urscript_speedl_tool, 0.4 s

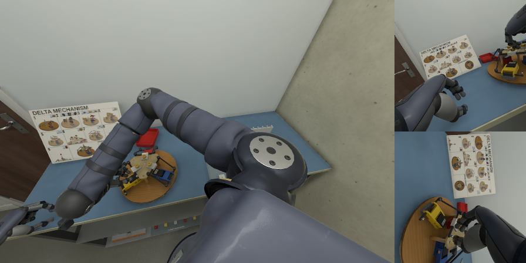R -285 515 245, 44 82 38, -66 0 75, 14, tips 15 32 124, 24 61 125, 6 62 125, -10 40 65, -21 39 59. L -543 564 119, 27 88 38, 19 34 -92, 16, tips 15 -31 124, 24 -62 125, 6 -63 126, -10 -40 66, -21 -39 59. Base. Head -55 46. Camera 665, 0 72 70, 100 0 0

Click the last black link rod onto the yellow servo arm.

speedl(in_tool([-0.194, -0.002, 0.092, 0.01, 0.22, 0.02]), a=5) # right
rq_move(215) # right
set_thumb([0.000, 0.000, 0.000]) # right
set_index([0.000, 0.000, 0.000]) # right
set_middle([0.000, 0.000, 0.000]) # right
set_ring([0.000, 0.000, 0.000]) # right
set_little([0.000, 0.000, 0.000]) # right
speedl(in_tool([0.000, 0.000, 0.000, 0.00, 0.00, 0.00]), a=5) # left
rq_move(211) # left
set_thumb([0.000, 0.000, 0.000]) # left
set_index([0.000, 0.000, 0.000]) # left
set_middle([0.000, 0.000, 0.000]) # left
set_ring([0.000, 0.000, 0.000]) # left
set_little([0.000, 0.000, 0.000]) # left
set_base([0.000, 0.000, 0.000])
set_head([0.00, 0.00])
